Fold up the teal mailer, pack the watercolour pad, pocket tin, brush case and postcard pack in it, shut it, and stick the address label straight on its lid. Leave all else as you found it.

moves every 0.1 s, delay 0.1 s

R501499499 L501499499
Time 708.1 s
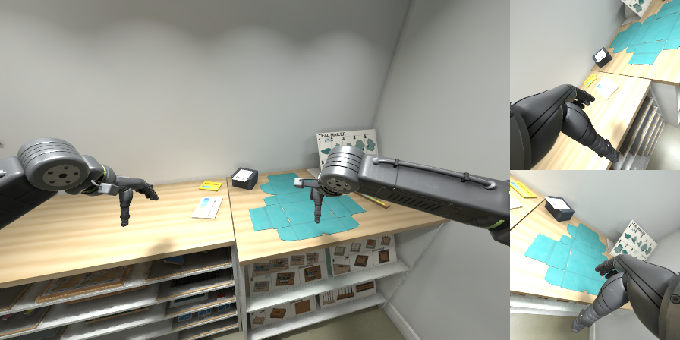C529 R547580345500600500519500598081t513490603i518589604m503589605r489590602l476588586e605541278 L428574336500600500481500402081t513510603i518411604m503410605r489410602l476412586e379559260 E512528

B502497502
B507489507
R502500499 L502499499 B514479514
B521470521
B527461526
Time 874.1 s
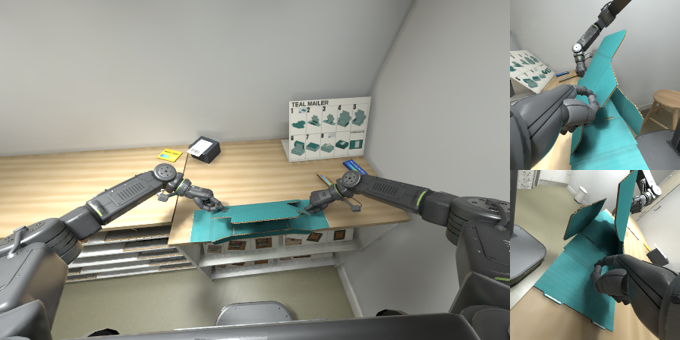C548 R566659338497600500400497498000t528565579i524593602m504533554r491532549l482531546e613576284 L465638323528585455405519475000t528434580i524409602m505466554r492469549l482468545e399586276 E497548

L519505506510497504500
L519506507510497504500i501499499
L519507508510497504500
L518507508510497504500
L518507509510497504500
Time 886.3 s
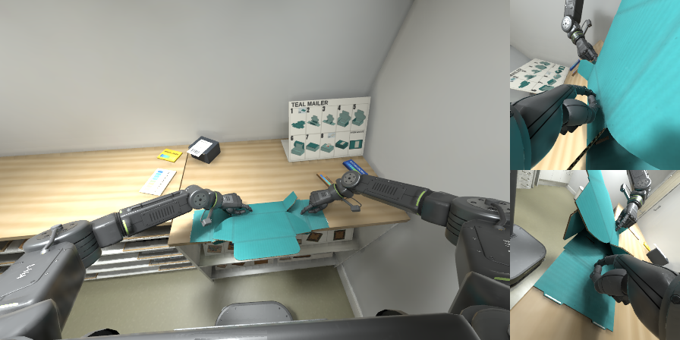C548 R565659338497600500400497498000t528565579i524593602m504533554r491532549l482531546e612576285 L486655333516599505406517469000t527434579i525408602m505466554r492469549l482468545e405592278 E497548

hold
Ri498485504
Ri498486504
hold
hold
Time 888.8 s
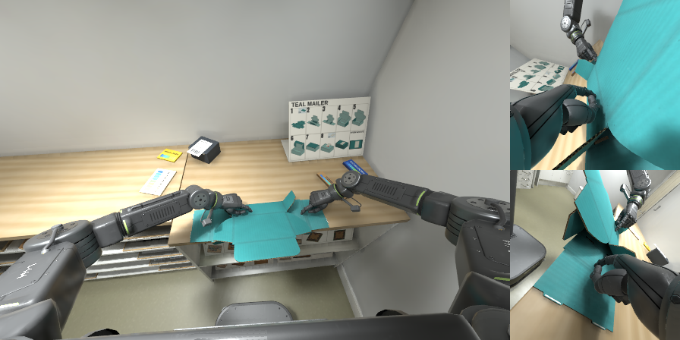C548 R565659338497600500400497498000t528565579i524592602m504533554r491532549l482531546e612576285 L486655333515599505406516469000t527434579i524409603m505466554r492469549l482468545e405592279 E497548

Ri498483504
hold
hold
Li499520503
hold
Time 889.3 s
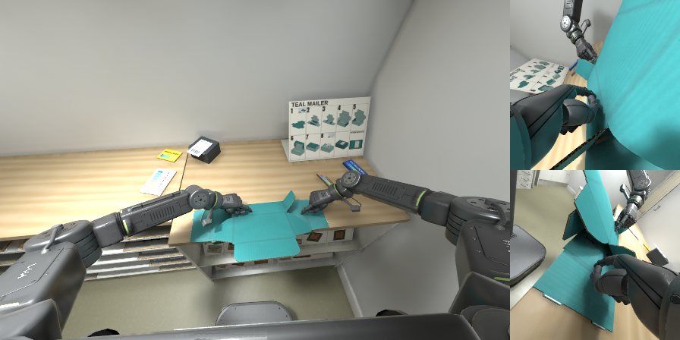C548 R565659338497600500400497498000t528565579i524592602m504533554r491532549l482531546e612576285 L486655333515599505406516469000t527434579i524409603m505466554r492469549l482468545e405592279 E497548

hold
hold
Ri497484504 Li499519503
hold
Ri497484503 Li499518503
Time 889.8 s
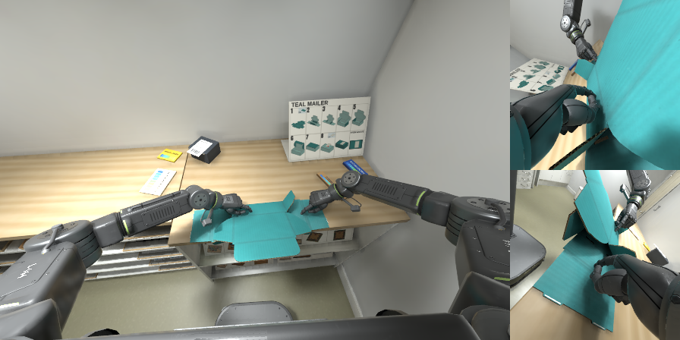C548 R565659338497600500400497498000t528565579i524592602m504533554r491532549l482531546e612576285 L486655333515599505406516469000t527434579i524409602m505466554r492469549l482468545e405592279 E497548

hold
hold
Ri498484504
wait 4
Li499518504
hold
hold
L498501499i499517504
L498496500
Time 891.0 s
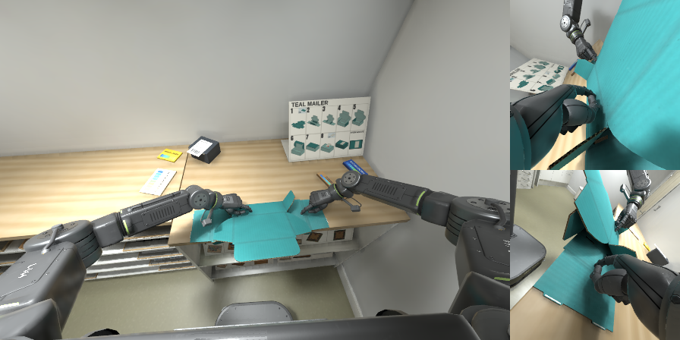C548 R565659338497600500400497498000t528565579i524592602m504533554r491532549l482531546e612576285 L486655333515599505406516469000t527434579i523411603m505466554r492469549l482468545e405592279 E497548

L498488500497501502500i500516504
L497480499495502500500i500514503
L497476495492503498500i501511502e494487505
L496474491489503497500i501505500
L495476487488504496500i501501500
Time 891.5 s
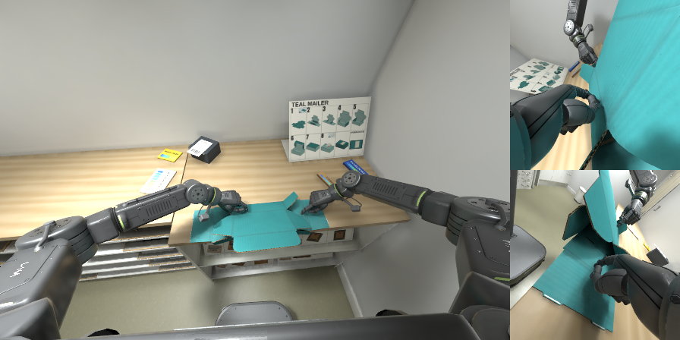C548 R565659338497600499400497498000t528565579i524592602m504533554r491532549l482531546e613576284 L485647331517598496406515470000t527435580i523425606m505466554r492469549l482468545e404588279 E497548

L495477486487504495500i501496499
L495478484486504495500i500493499
L494479484486504495500i500493498
L490481486487504495500i500492498
L485485489487504495500i500493498
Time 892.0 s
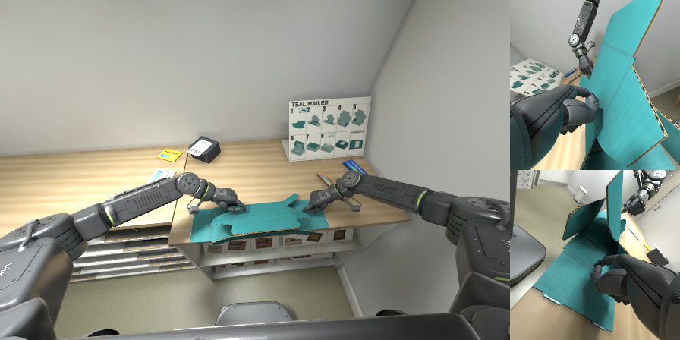C548 R565659338497600500400497498000t528565579i524592602m504533554r491532549l482531546e613576284 L483639325522595479405516473000t527435580i523417604m505466554r492469549l482468545e401586278 E497548

Ri497485504 L478490493487504495500i501491498
L474493496487504495500
L471494498488504495500
L471495499489503496500
L471497500489503496500
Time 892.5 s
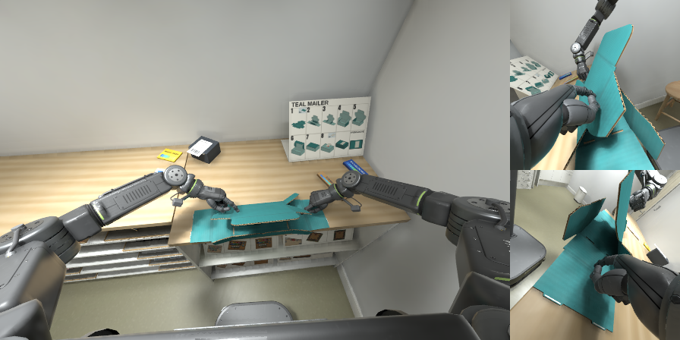C548 R565659338497600500400497498000t528565579i524592602m504533554r491532549l482531546e613576284 L473635322527588462405518475000t527435580i524408602m505466554r492469549l482468545e398585276 E497548

L471499500490503496500
L471499500490503496500
L472500499491502496500
L480501500491499494500e500501500
L488502500490495491500
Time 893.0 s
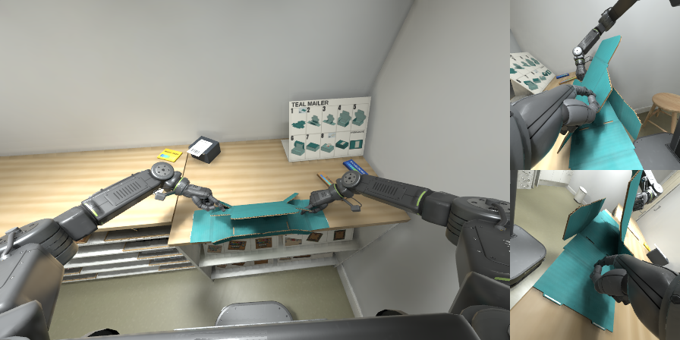C548 R565659338497600500400497498000t528565579i524592602m504533554r491532549l482531546e613576284 L461635322533580449406522474000t527435580i524408602m505466554r492469549l482468545e398585275 E497548

L495502501490491488500
Ri498486504 L499502501489490487500
L500502501489489486500
L501502501489489486500
L501502501489488486500
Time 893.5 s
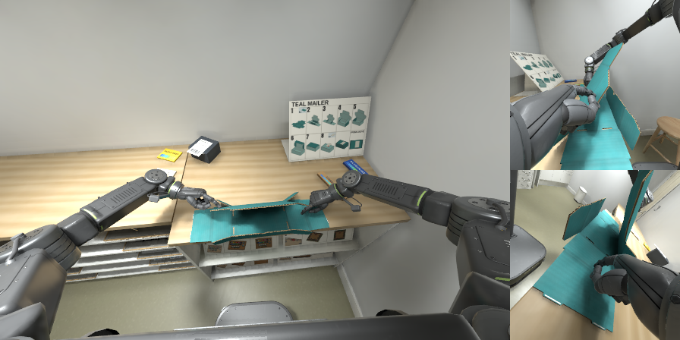C548 R565659338497600500400497498000t528565579i524592602m504533554r491532549l482531546e613576284 L461635322552565445415532459000t527435580i524408602m505466554r492469549l482468545e399590273 E497548

L501501501489488487500
Ri498486503 L501500502487488488500
Ri498487503 L502499502486489490500
L502498503485489490500
L503497503485489491500
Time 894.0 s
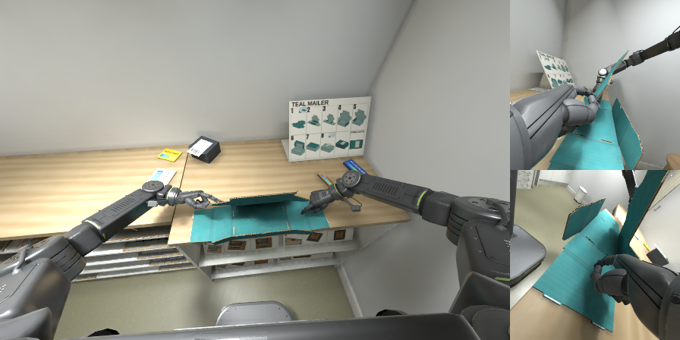C548 R565659338497600500400497498000t528565579i524592602m504533554r491532549l482531546e613576284 L462634323570545445429536440000t527435580i524408602m505466554r492469549l482468545e400594269 E497548

L503497504485488491500
L503497505485488491500
L503497506486487492500e504513486
Ri497487503 L503497507486486492500
L503496508487485493500e504516480
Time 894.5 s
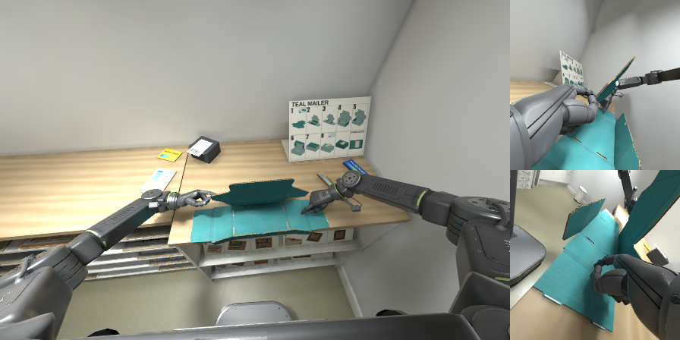C548 R565659338497600499400497498000t528565579i524592602m504533554r491532549l482531546e613576284 L464632326585523452447529420000t527434580i524408602m505466554r492469549l482468545e401599265 E497548

L503495509487485493500
L503495511486486494500e504514483
Ri498486504 L503495514484487495500e505512487
L502495516483488496500
L501495518482489496500e506509494
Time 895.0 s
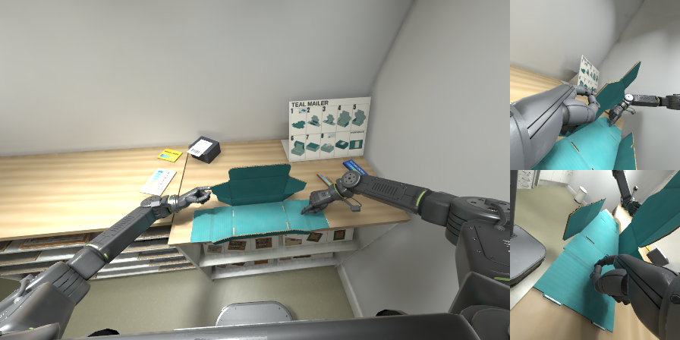C548 R565659338497600500400497498000t528565579i524592602m504533554r491532549l482531546e613576285 L465630331593509464463516408000t527434580i524408602m505466554r492469549l482468545e402604259 E497548

Ri498487504 L501496520481491497500
L501497521481492497500e509507501
L501498523480493498500e509506504
L501500523481493498500
L501500520483494499500e507503506
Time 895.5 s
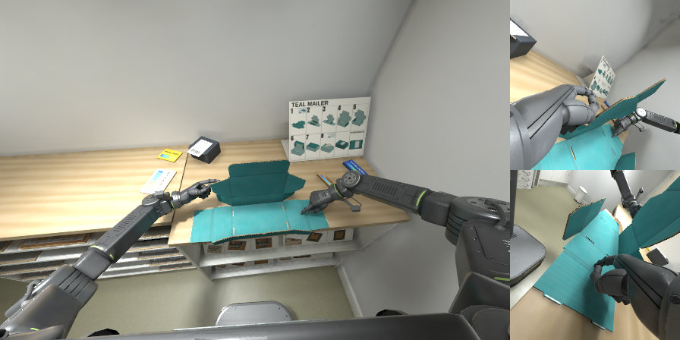C548 R565659338497600500400497498000t528565579i524592602m504533554r491532549l482531546e613576284 L465628340596497474473491404000t527434580i524408602m505466554r492469549l482468545e405606260 E497548

L501500516487495499500
hold
L501500505496498500500
hold
hold
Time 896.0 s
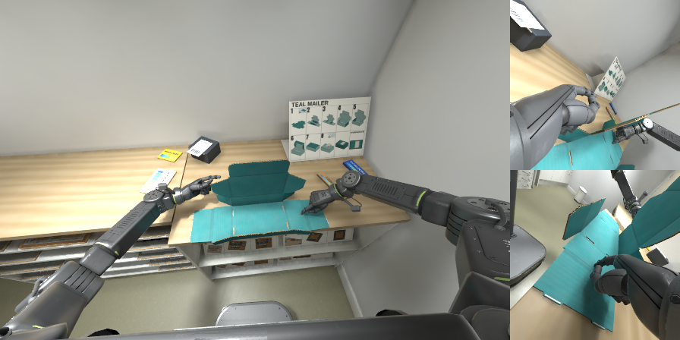C548 R565659338497600500400497498000t528565579i524592602m504533554r491532549l482531546e613576284 L465628344597493479478480405000t527435580i524408602m505466554r492469549l482468545e406606261 E497548

L500499500
hold
Ri497487503 L499500500501501501500
L497501500503502502500
L493502501507504505500
L490504502511506508500
Ri498487503 L487505502514508510500
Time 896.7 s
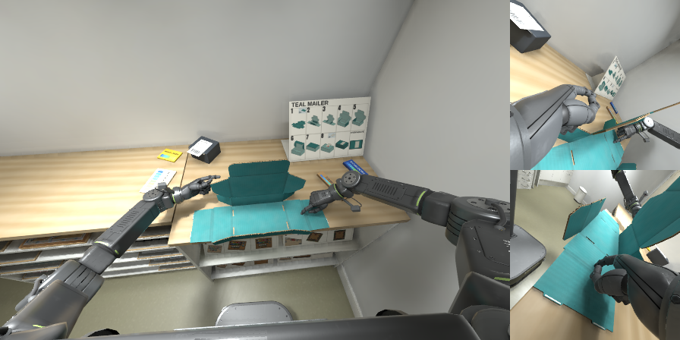C548 R565659338497600500400497498000t528565579i524592602m504533554r491532549l482531546e613576285 L463629344597499475475485404000t527434580i524408602m505466554r492469549l482468545e406605263 E497548

L485506502515509511500
L485506502516509511500
Ri498486504 L485506502516509511500
L486506502516508512500
L485506502516508512500
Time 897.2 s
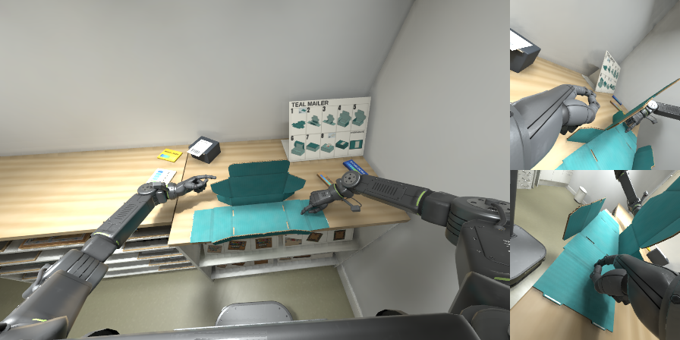C548 R565659338497600500400497498000t528565579i524592602m504533554r491532549l482531546e613576284 L457632345592518466466500406000t527434580i524408602m505466554r492469549l482468545e407603268 E497548

L485506501515509512500
Ri497487504 L485505501515509512500
L486505501515509511500
L487504502516509511500
L487505502516509511500
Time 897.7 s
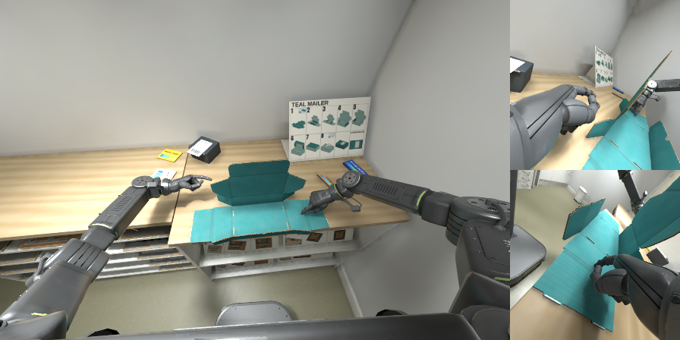C548 R565659338497600500400497498000t528565579i524592602m504533554r491532549l482531546e613576284 L451635345583540462454513412000t527434580i524408602m505466554r492469549l482468545e407600272 E497548

L488506502516509512500
L491506503516509512500
Ri498487503 L496507504516509512500e499489511
L499507505516509512500
L501507506516509511500
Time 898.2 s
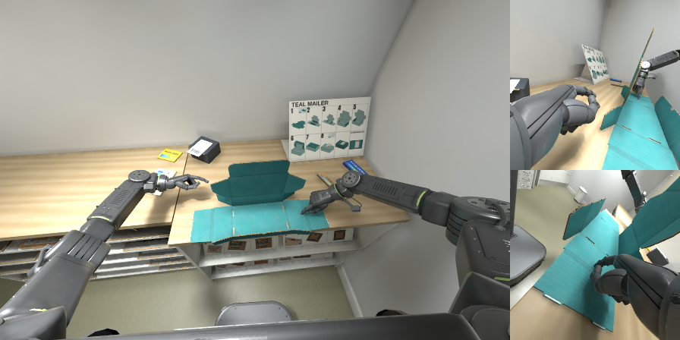C548 R565659338497600500400497498000t528565579i524592602m504533554r491532549l482531546e613576284 L447639347569563464439524424000t527434580i524408602m505466554r492469549l482468545e407596276 E497548

L501508506516508511500
L502508506516508511500
L502507506516509512500
L502507506516509512500
L502508506515509512500
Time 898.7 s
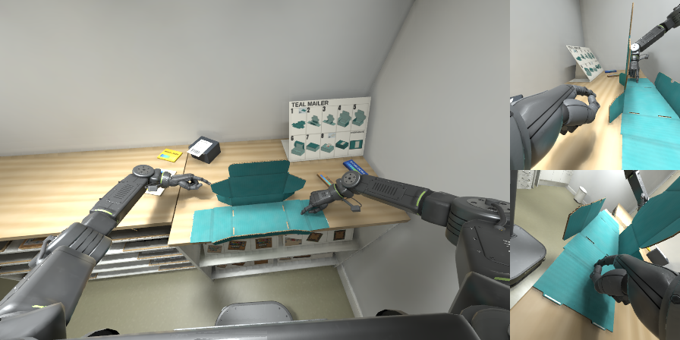C548 R565659338497600500400497498000t528565579i524592602m504533554r491532549l482531546e613576284 L447642349556578472428528437000t527434580i524408602m505466554r492469549l482468545e408595279 E497548

L502509505515508511500
L502509505516509511500
L502509505516509512500
L502509505516509512500
Ri498487504 L503509505516508512500
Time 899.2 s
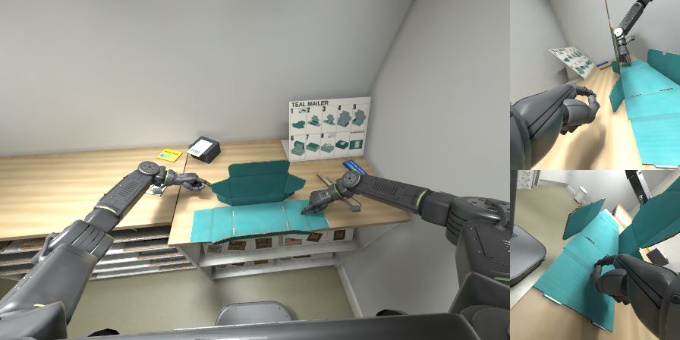C548 R565659338497600500400497498000t528565579i524592602m504533554r491532549l482531546e613576284 L447647352537592486415527454000t527434580i524408602m505466554r492469549l482468545e409594279 E497548

L503508505516508511500e497498499
L503508505516508511500
L507513503514508510500
L516521501510506507500
L522525500507504505500
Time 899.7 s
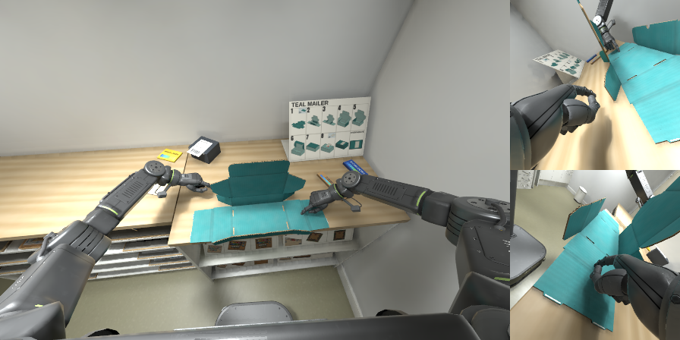C548 R565659338497600500400497498000t528565579i524592602m504533554r491532549l482531546e613576284 L448651354524597501408523468000t527434580i524408602m505466554r492469549l482468545e409595279 E497548

L522524500505502503500
L517517500
L510510500502501501500
hold
hold
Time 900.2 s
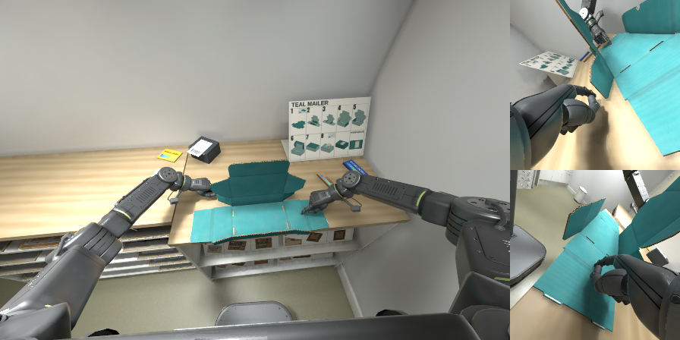C548 R565659338497600500400497498000t528565579i524592602m504533554r491532549l482531546e613576284 L454658355520598506406521472000t527434580i524408602m505466554r492469549l482468545e413598279 E497548

L501500500
hold
Ri497487503
L502500498
L503500497
L502501494500500501500
L500502492
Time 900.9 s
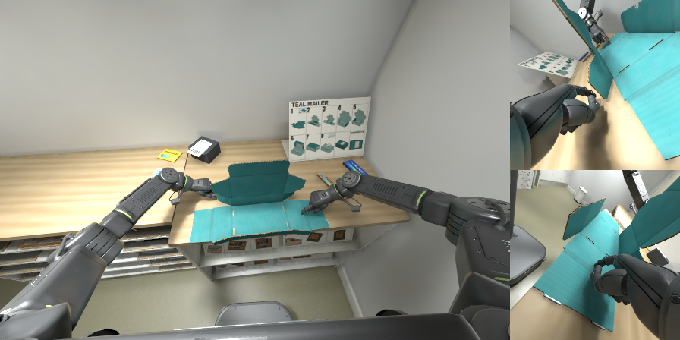C548 R565659338497600499400497498000t528565579i524592602m504533554r491532549l482531546e613576284 L455659354520598506406521472000t527434580i524408602m505466554r492469549l482468545e412598279 E497548

L497502490
L494502489
L494501489
L494501488
L495501487
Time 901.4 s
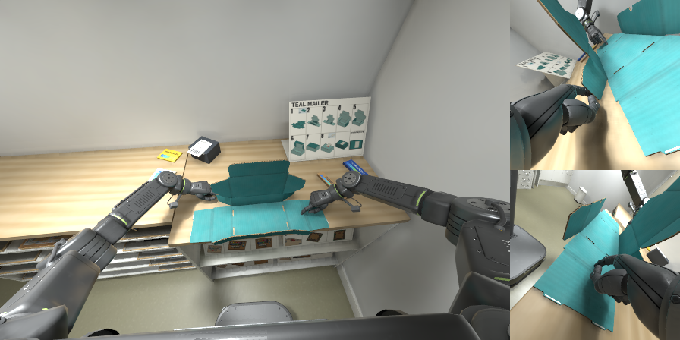C548 R565659338497600499400497498000t528565579i524592602m504533554r491532549l482531546e613576284 L453659350519598506406520472000t527434580i524408602m505466554r492469549l482468545e409599275 E497548

Ri498487504 L495500486499500501500
L496500486
L496500486
L498500486500500501500i500499499
L499500485
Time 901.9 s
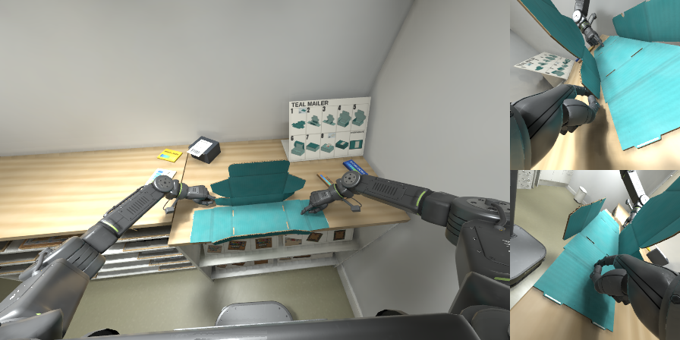C548 R565659338497600499400497498000t528565579i524592602m504533554r491532549l482531546e613576284 L451660344518598505406519472000t527434580i524408602m505466554r492469549l482468545e404599270 E497548

L500501485
L501501486
L503501486
L505500487i500501501
L506500487500499500500
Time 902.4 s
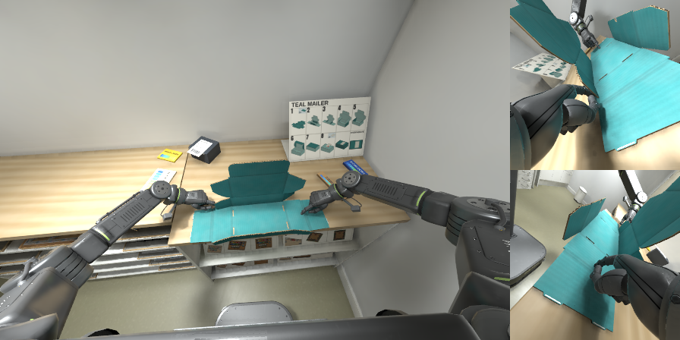C548 R565659338497600500400497498000t528565579i524592602m504533554r491532549l482531546e613576284 L452660339518598506406518472000t527434580i524407601m505466554r492469549l482468545e401599265 E497548

Ri498487503 L507500487
L506500488
L505500490500499500500
hold
Li501500499
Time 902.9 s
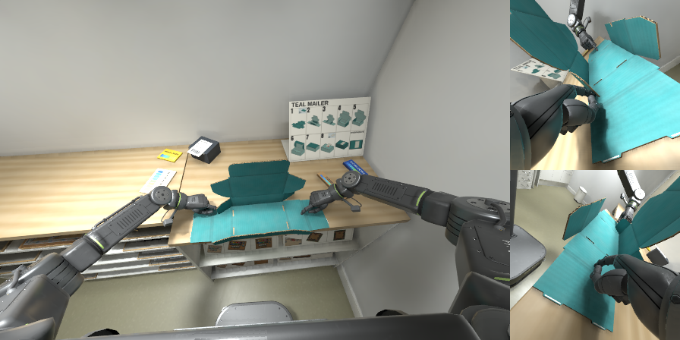C548 R565659338497600499400497498000t528565579i524592602m504533554r491532549l482531546e613576284 L454660335517598506406518471000t527434580i523408602m505466554r492469549l482468545e399599262 E497548

Li502499499
Li502500499
Li502500500
hold
L502500498i501501500
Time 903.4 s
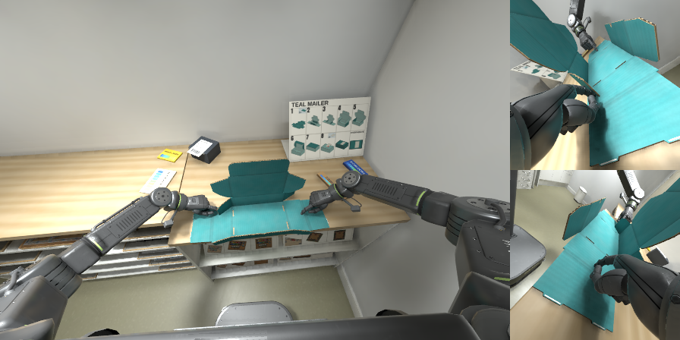C548 R565659338497600500400497498000t528565579i524592602m504533554r491532549l482531546e613576284 L454660334518598506406519470000t527434580i524408602m505466554r492469549l482468545e399599262 E497548

L504500496500499500500i501500500
L507500494500498500500
L511500491500496500500i501500500
Ri498488504 L513500490499495500500
L515499489500494500500i502499500
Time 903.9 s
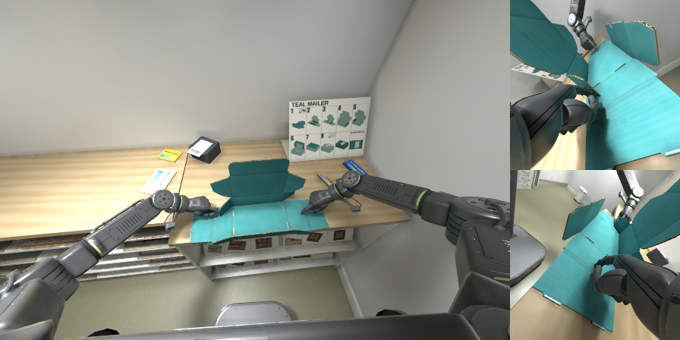C548 R565659338497600500400497498000t528565579i524592602m504533554r491532549l482531546e613576284 L457660332517598506408518466000t527434580i524410602m505466554r492469549l482468545e398599260 E497548

L516498490500493500500
L516498490500491500500
L516497490500490500500i501497499
L516497490500489500500i500496499
L517497490500488500500
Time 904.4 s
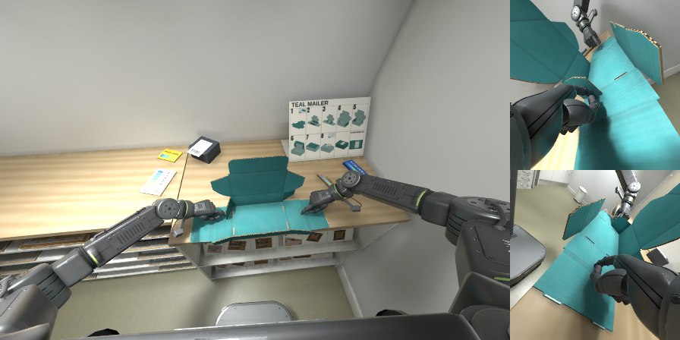C548 R565659338497600500400497498000t528565579i524592602m504533554r491532549l482531546e613576284 L463659328516598509413518454000t527434580i525408602m505466554r492469549l482468545e396599257 E497548

L518497492500487500500i500496499
Ri498488503 L519497493499485500500i500496498
L519496494499484501500i500498499
L519496495499483501500
L518496496499483502500i500498499
